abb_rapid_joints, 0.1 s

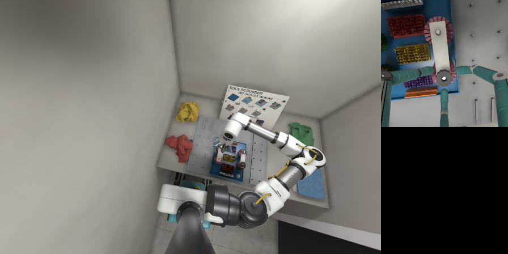R joints 73 53 -85 122 -104 88 -160, 369 -152 912, 0 0 -100, 66 75 0, 47, tips 0 -30 200, 25 15 199, -26 15 200. Torso joints 408. Base. Camera 45 1 1910, 40 7 -92, 16 -99 0
MoveAbsJ [73.4,53.3,-84.7,122.3,-103.7,88.2,-159.8], vmax, fine, tool0;
g_MoveTo 46.7;
Set_thumb [0.0,-29.8,199.7];
Set_index [25.4,14.7,199.2];
Set_middle [-26.2,14.7,199.9];
Set_torso [408.1];
Set_base [0.0,0.0,0.0];

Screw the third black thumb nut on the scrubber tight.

MoveAbsJ [73.5,53.3,-84.8,122.3,-103.7,88.2,-159.7], vmax, fine, tool0;
g_MoveTo 43.7;
Set_thumb [0.0,-26.8,199.7];
Set_index [23.4,13.7,200.2];
Set_middle [-23.2,13.7,199.8];
Set_base [0.0,-0.1,0.0];
